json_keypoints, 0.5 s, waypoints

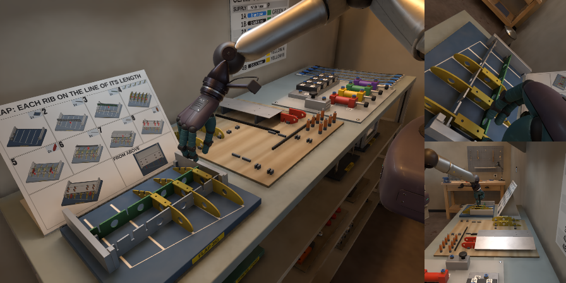R 527 193 110, 9 2 -100, 2 100 2, 24, tips 15 27 124, 24 66 126, 7 66 125, -10 40 66, -21 39 59. Base. Camera 76 590 444, 63 -62 -46, -72 -69 -7
{"arm": {"points": [516.1, 191.4, 229.8, 526.6, 171.2, 109.9, 527.5, 215.5, 110.7], "thumb": [14.9, 27.1, 124.2], "index": [23.5, 66.5, 125.7], "middle": [6.5, 66.3, 125.3], "ring": [-9.6, 40.2, 65.7], "little": [-21.5, 39.3, 59.1]}, "base": [0.0, 0.0, 0.000]}

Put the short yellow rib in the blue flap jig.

{"arm": {"points": [565.7, 68.0, 228.2, 575.8, 47.5, 108.3, 576.8, 91.8, 109.0], "thumb": [15.0, 27.0, 124.2], "middle": [6.5, 66.4, 125.3], "ring": [-9.6, 40.4, 65.8], "little": [-21.4, 39.3, 59.2]}, "base": [0.0, 0.1, 0.000]}
